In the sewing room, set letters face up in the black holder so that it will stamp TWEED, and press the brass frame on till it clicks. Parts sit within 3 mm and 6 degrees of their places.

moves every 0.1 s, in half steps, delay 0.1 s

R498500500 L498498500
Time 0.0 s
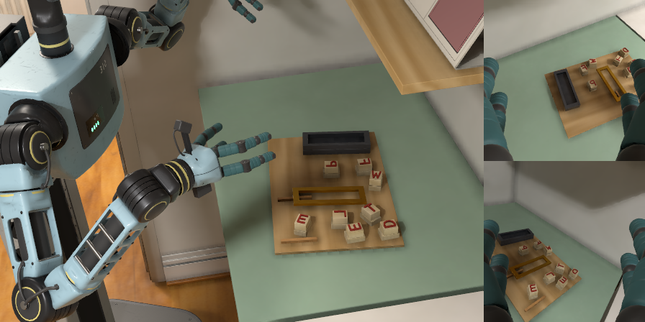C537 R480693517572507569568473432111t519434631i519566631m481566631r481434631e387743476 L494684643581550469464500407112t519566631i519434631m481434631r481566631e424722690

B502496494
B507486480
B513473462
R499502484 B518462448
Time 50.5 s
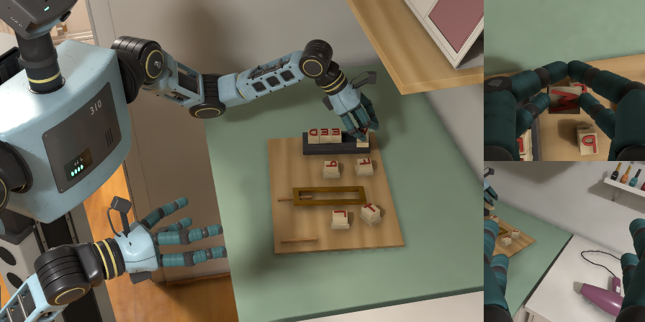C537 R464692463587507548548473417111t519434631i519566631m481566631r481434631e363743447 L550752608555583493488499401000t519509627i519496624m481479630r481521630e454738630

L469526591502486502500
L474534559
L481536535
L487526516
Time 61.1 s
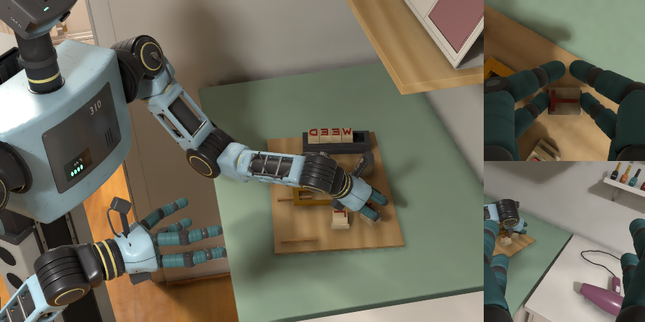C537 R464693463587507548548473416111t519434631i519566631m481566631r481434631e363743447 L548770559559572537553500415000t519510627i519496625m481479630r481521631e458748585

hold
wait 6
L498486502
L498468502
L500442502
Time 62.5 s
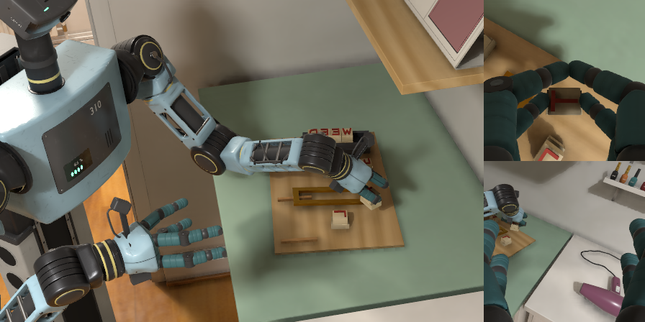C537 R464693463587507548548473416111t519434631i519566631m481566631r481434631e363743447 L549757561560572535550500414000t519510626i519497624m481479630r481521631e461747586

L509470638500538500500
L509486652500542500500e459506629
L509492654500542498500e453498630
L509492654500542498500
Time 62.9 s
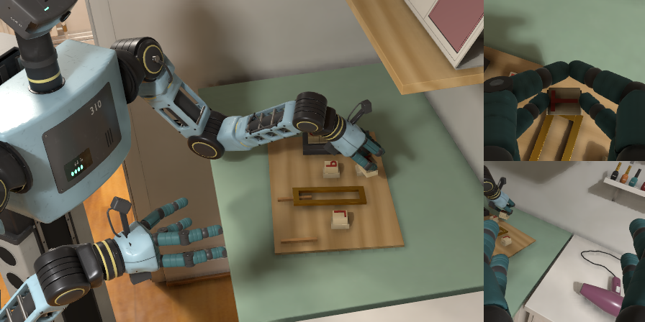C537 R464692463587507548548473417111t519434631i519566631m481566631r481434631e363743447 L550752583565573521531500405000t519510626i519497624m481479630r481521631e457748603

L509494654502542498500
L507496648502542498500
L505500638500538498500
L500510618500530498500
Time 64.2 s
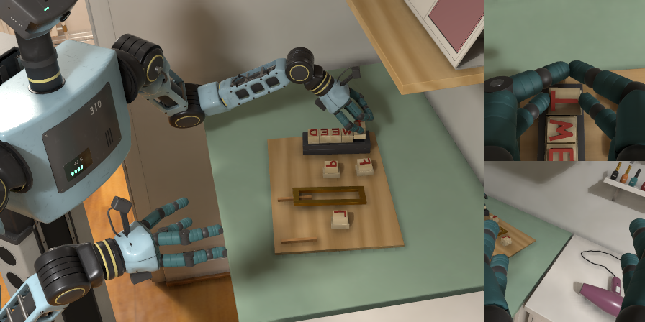C537 R464693463587507548548473416111t519434631i519566631m481566631r481434631e363743447 L551759623569572495493500400000t519510626i519497624m481479630r481521631e440745630

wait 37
L496502502500498498500
L496508504
L494510506
L496512506500500498500
L496512504
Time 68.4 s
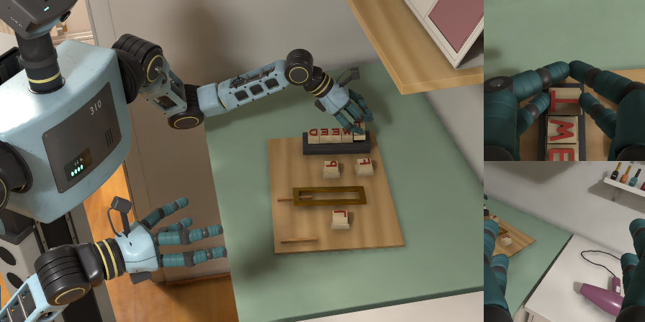C537 R464693463587507548548473416111t519434631i519566631m481566631r481434631e363743447 L550760624570572496494500400000t519510626i519497624m481479630r481521631e440745630

L496512502
L496512500
L498512500
L498514500
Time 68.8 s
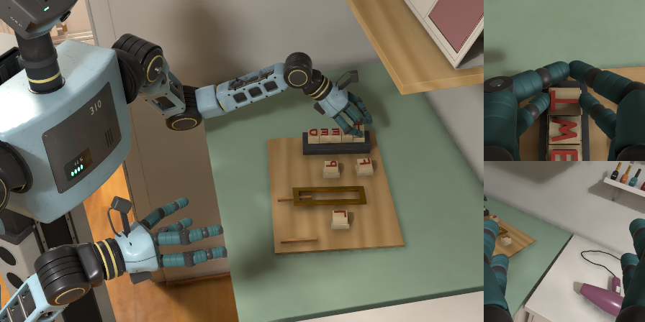C537 R464692463587507548548473416111t519434631i519566631m481566631r481434631e363743447 L550762624570571496494500400000t519510626i519497624m481479630r481521631e438746629

L498514500
L498514500i500502499
Lt500502501i500497502m500516494r500483494
L498502500t500511503i500485505m500503498r500496498
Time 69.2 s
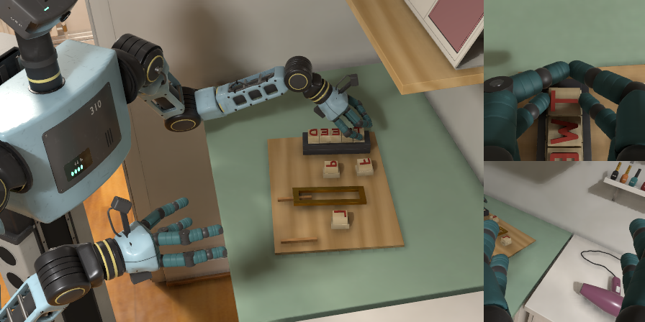C537 R464693463587507548548473416111t519434631i519566631m481566631r481434631e363743447 L550764624570571496494500400000t519510626i519497624m481479630r481521631e438746629

Lt500518504i500476506m500493500r500506500
Lt500516504i500477505m500492501r500508501
Lt500510502m500492502r500509501
Li500493501m500496501r500505501
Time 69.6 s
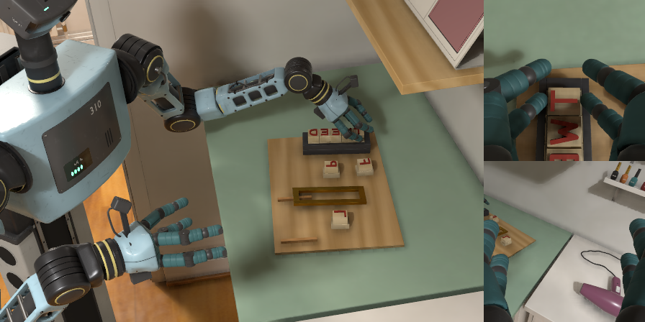C537 R464693463587507548548473416111t519434631i519566631m481566631r481434631e363743447 L550765624570571496494500400026t519523630i519481629m481476630r481524630e438746629

Lt500501500r500501500
hold
L498488500t500510500i500489500m500490500r500510500
L498466500500502500500t500522500i500478500m500478500r500522500
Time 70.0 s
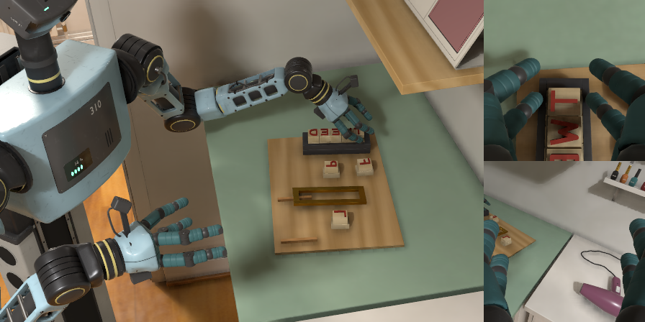C537 R464692463587507548548473416111t519434631i519566631m481566631r481434631e363743447 L550765624570571496494500400043t519530631i519470631m481470631r481530631e438746629

L496450492500514504500t500532500i500468500m500468500r500532500
L493446478502538510500t500525499i500473499m500472499r500528499
L487456464505564516500t500515499i500482499
L484474449507586520500
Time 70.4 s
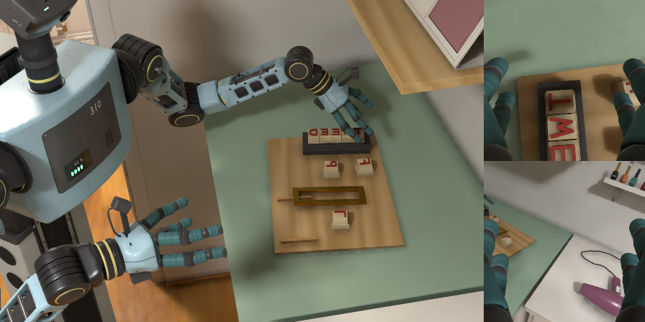C537 R464693463587507548548473416111t519434631i519566631m481566631r481434631e363743447 L550759623568573491487500401102t519560632i519442632m481442632r481558632e440744631

L480488441511602522500
L476496435513610522500
L474498433517612521500
L472500431519612519500
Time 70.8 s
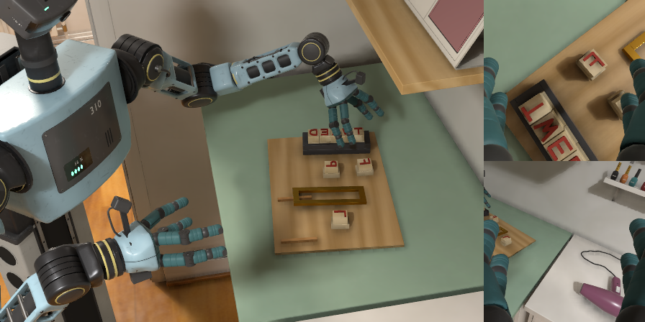C537 R464692463587507548548473416111t519434631i519566631m481566631r481434631e363743447 L546756612542582463433501426112t519566631i519434631m481434631r481566631e448735637

L468502433523612515500
L466502435526612511500
L464502437526612505500
L464502437526612501500
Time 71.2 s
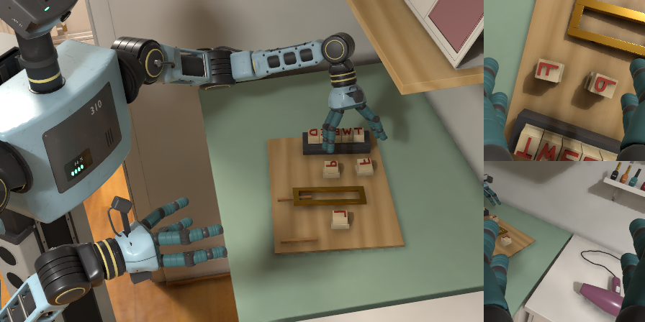C537 R464693463587507548548473416111t519434631i519566631m481566631r481434631e363743447 L541757600509591458402501481112t519566631i519434631m481434631r481566631e461725638

L462504439528614497500
L462504441526612493500
L460504443524612487500e537476475
L460504445523610483500
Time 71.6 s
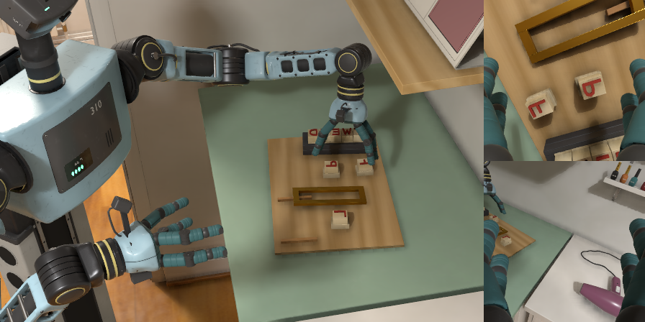C537 R464693463587507548548473416111t519434631i519566631m481566631r481434631e363743447 L535759590488596475410500544112t519566631i519434631m481434631r481566631e470720632

L460504449521610481500
L464504455517606479500
L467504459513600478500
L471504465507588480500
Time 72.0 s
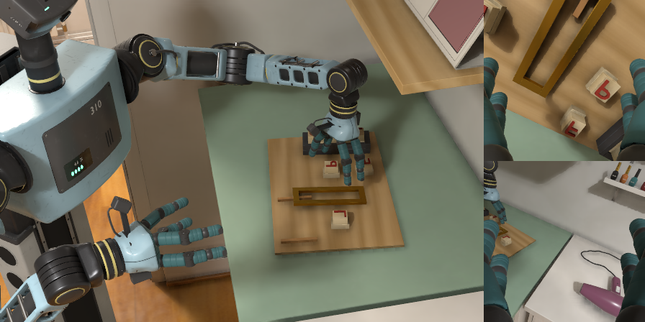C537 R464693463587507548548473416111t519434631i519566631m481566631r481434631e363743447 L529760582490599494453500588112t519566631i519434631m481434631r481566631e473718630

L477504471505572482500
L483504477502556486500
L488502486500538490500
L492500492500522496500
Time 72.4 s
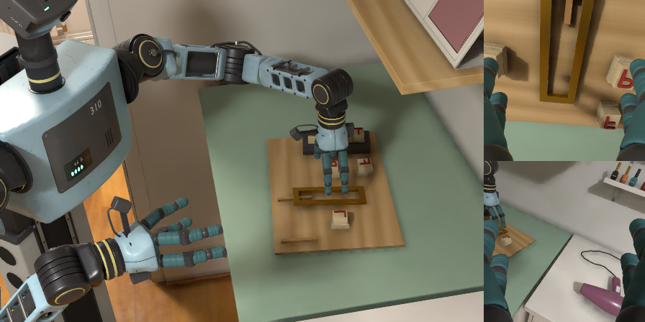C537 R464692463587507548548473416111t519434631i519566631m481566631r481434631e363743447 L526761578499600500493500600112t519566631i519434631m481434631r481566631e473718631

hold
hold
hold
hold
hold
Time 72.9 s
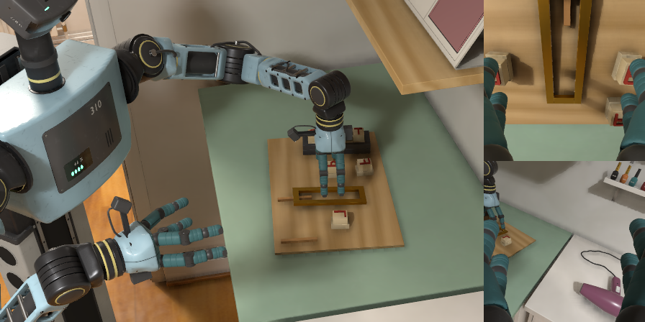C537 R464693463587507548548473416111t519434631i519566631m481566631r481434631e363743447 L525761577500600500499500600112t519566631i519434631m481434631r481566631e473717631

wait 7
L496504500t500496500i500505500m500505500r500495500
L496512502500500502500t500488500i500512500m500512500r500487500
L496520502i500512500m500512500
L496528502500500504500t500490500i500511500m500511500r500488500
L496534500500500504500t500489500i500511500m500511500r500488500
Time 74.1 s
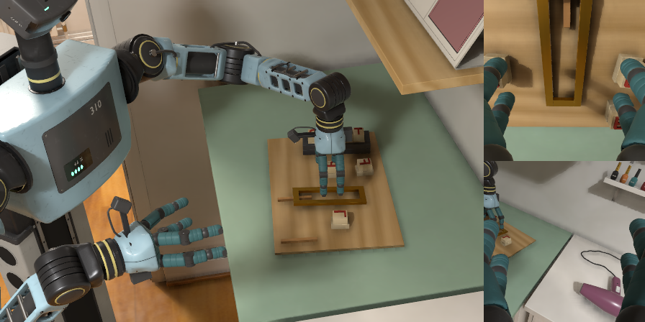C537 R464693463587507548548473416111t519434631i519566631m481566631r481434631e363743447 L525762577499600500499500600096t519556632i519443631m481443631r481556631e473718631

L494540500500500506500t500489497i500511497m500511496r500488495
L496546500t500490492i500511493m500511492r500488490
L496552500t500486485i500514486m500515485r500488487
L498550500t500495491i500506491m500506491r500495492
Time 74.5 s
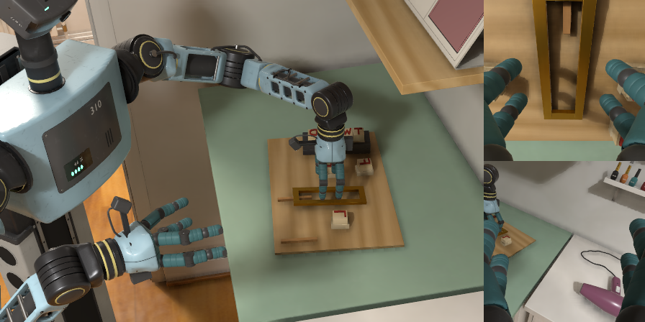C537 R464693463587507548548473416111t519434631i519566631m481566631r481434631e363743447 L525769577496600500499500600070t519542628i519457629m481457628r481542627e472720630

L496546500t500495493i500505492m500505493r500495493
L498534500t500499499i500501498m500500499r500500499
L498524500t500497499i500504499m500505499r500495499
L498512500t500498498i500503497m500503497r500497498
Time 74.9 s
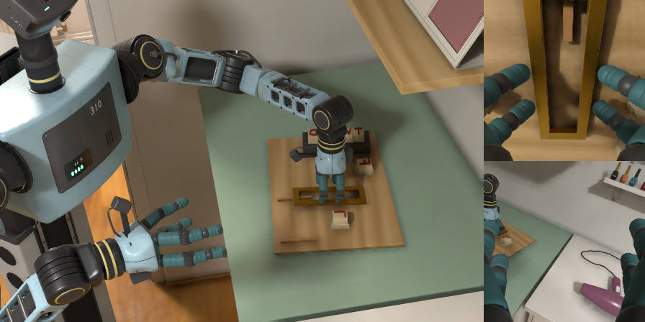C537 R464693463587507548548473416111t519434631i519566631m481566631r481434631e363743447 L524777577495600500499500600053t519534618i519465619m481465618r481534618e471722630

L498508502t500497498i500506498m500506498r500494498
Lt500498499i500504499m500504499
Lt500496499i500505499m500505499r500494498
Li500505498
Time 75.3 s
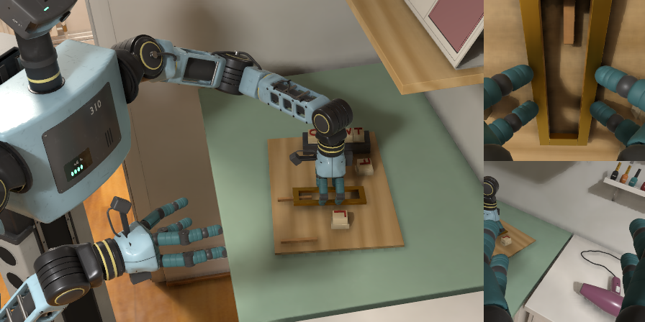C537 R464692463587507548548473416111t519434631i519566631m481566631r481434631e363743447 L524778577496600500499500600048t519532616i519468617m481469617r481531617e471723630

Li500505498m500504498
L498504502t500497498i500506498m500505498r500496498
Lt500497498i500506498m500505498r500495498
Lt500496498i500506498m500507497r500493497
Lt500495498i500507498
Li500508498m500508497r500492497
L498502502i500509497m500509496r500491496
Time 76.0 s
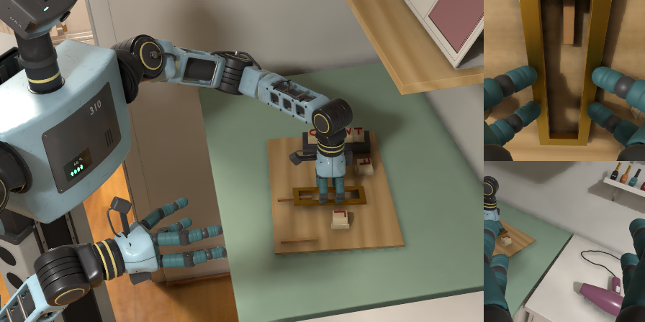C537 R464693463587507548548473416111t519434631i519566631m481566631r481434631e363743447 L524778577496600500499500600042t519529614i519471615m481471615r481529615e471723630

L498500502t500494498i500510497m500510496r500490496
Lt500493497i500511496m500511495r500489495
hold
Lt500492497i500513496m500513495r500487495
Li500514495m500514494
Lt500491496m500515493r500486494
hold
L498496500
L498492500
L498488500
L498480500
L498470500
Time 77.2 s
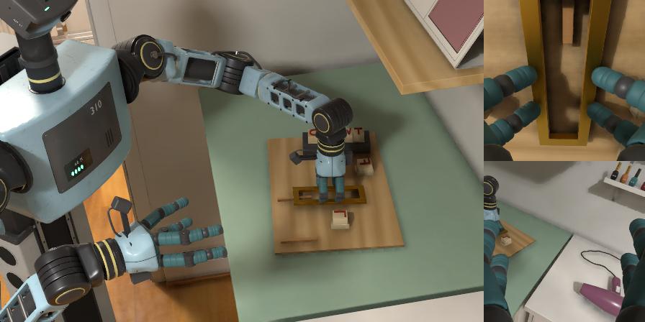C537 R464693463587507548548473416111t519434631i519566631m481566631r481434631e363743447 L524778577496600500499500600042t519529614i519471615m481471615r481529615e471723630

L498460500500500498500
L498444500500500496500
L498432506500500494500
L503430534500502494500i500515494
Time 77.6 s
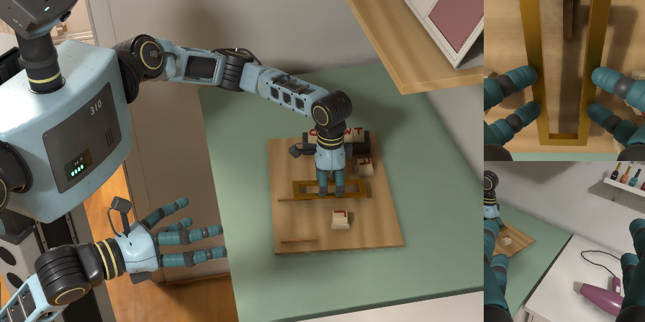C537 R464692463587507548548473416111t519434631i519566631m481566631r481434631e363743447 L524772577497600500499500600042t519529614i519471615m481471615r481529615e472721631

L510442566
L516462601500504498500
L522478623500504498500
L523488635500504498500
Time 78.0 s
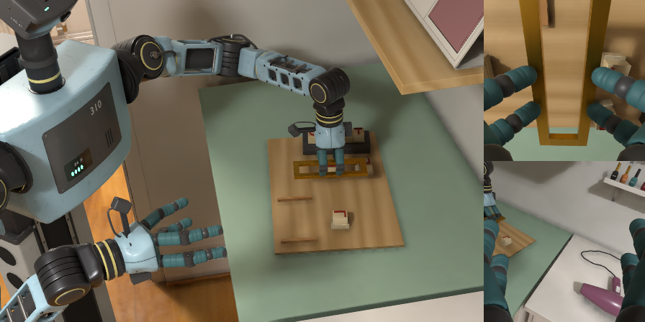C537 R464693463587507548548473417111t519434631i519566631m481566631r481434631e363743447 L526762586499600500500500600042t519529614i519471615m481471615r481529615e470714637

L525492635500506500500
L523494629
L520496617500504500500
L516500601
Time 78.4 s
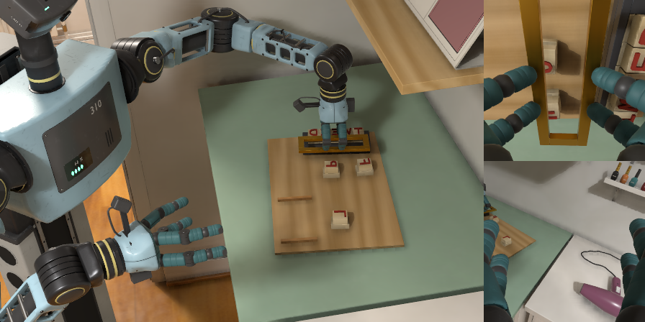C537 R464692463587507548548473417111t519434631i519566631m481566631r481434631e363743447 L530761608499600499503501600042t519529614i519471615m481471615r481529615e465701647

L513504583502504498500
L508512558
L503518538
L499516518
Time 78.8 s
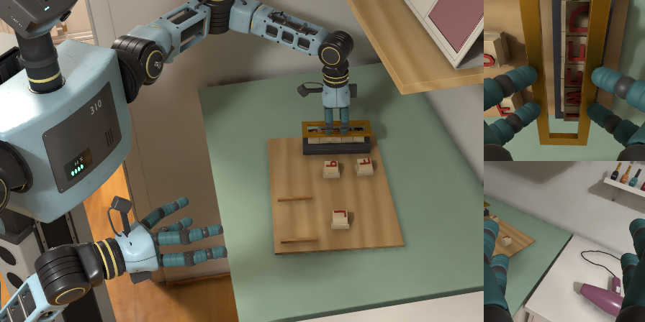C537 R464692463587507548548473417111t519434631i519566631m481566631r481434631e363743447 L533762621500600499505501600042t519529614i519471615m481471615r481529615e463690649

hold
hold
hold
hold
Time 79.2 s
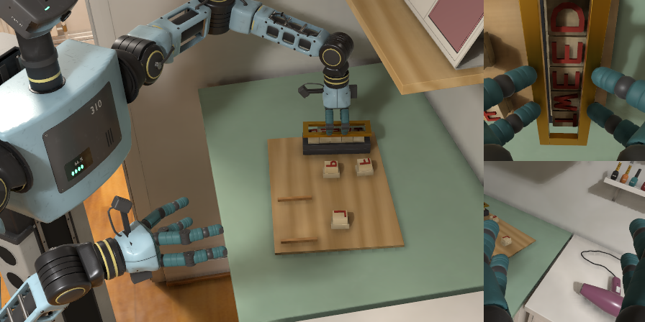C537 R464692463587507548548473417111t519434631i519566631m481566631r481434631e363743447 L533765625500600500505500600042t519529614i519471615m481471615r481529615e463690649

hold
hold
hold
L494496498
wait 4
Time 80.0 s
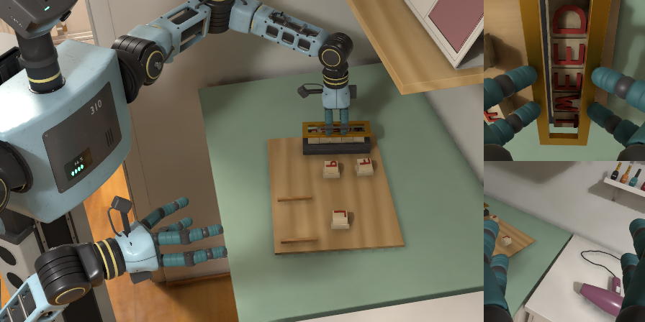C537 R464692463587507548548473417111t519434631i519566631m481566631r481434631e363743447 L533765625500600500505500600042t519529614i519471615m481471615r481529615e463690649

L498498502498500496500
L494498504498502488500
L492500506499502484500e498412492
L490502506498500486500e496426492
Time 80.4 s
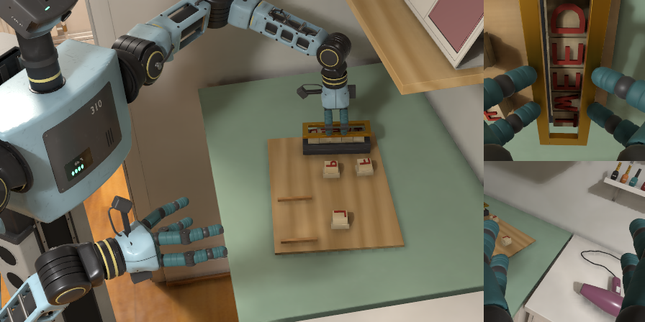C537 R464692463587507548548473417111t519434631i519566631m481566631r481434631e363743447 L533765625502600499506500600042t519529614i519471615m481471615r481529615e463686649

L492506504
L500506502498500496500
L504508500
L504510498500500502500
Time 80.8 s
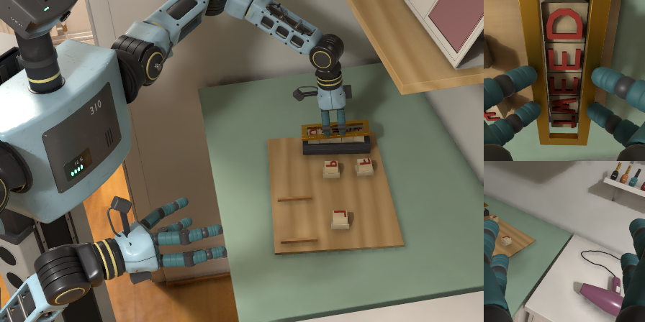C537 R464692463587507548548473416111t519434631i519566631m481566631r481434631e363743447 L533766625508600499506501600042t519529614i519471615m481471615r481529615e463677648

L502512498500500506500
L500512498500500508500
L500512498502500508500
L498512500502500508500
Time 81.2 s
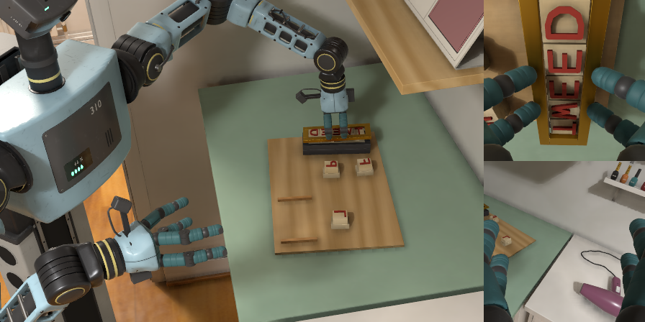C537 R464692463587507548548473417111t519434631i519566631m481566631r481434631e363743447 L534769625505600498506501600042t519529614i519471615m481471615r481529615e464683648

L496512502
L496508502500498504500
hold
L498498500500500500500
